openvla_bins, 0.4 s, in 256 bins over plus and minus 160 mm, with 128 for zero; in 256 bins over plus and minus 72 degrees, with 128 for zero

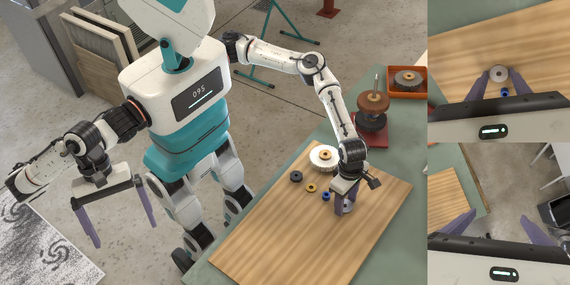R -213 213 991, 25 86 45, -94 33 -11, 128. L 416 197 1306, 15 67 73, -72 58 -39, 60. Camera 1166, -15 -67 -72

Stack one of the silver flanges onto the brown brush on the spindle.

128 128 128 128 128 128 255 128 128 128 128 128 128 89
